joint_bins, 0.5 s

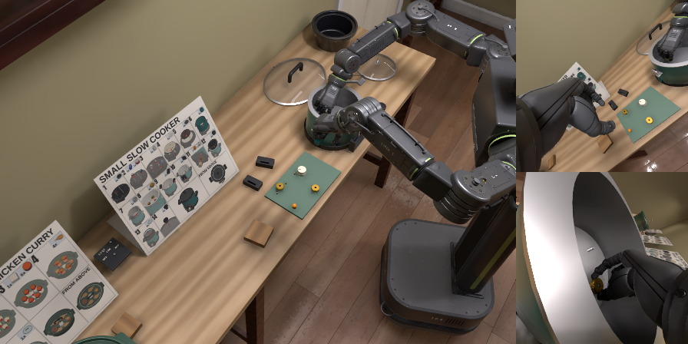R joints 89 45 -103 89 104 -38 -48, 585 -136 67, 27 -4 -96, 19 98 1, 4, tips 0 26 105, 26 49 105, 6 36 59, -8 34 54, -18 32 49. L joints 129 50 -112 94 107 -61 13, 563 199 320, -1 -1 -100, -87 49 0, 20, tips 13 -17 104, 13 -62 105, 6 -37 62, -9 -34 55, -19 -34 49. Torso joints 732. Base. Camera 568 1144 1399, 12 -59 -80, -98 -19 0

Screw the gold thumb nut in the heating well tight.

128 128 128 128 128 128 128 0 131 127 127 125 129 128 128 128 128 128 128 128 128 128 128 128 128 128 128 128 128 128 62 128 128 128 128 128 128 128 128 128 128 128 128 128 128 128 128 128 128 128
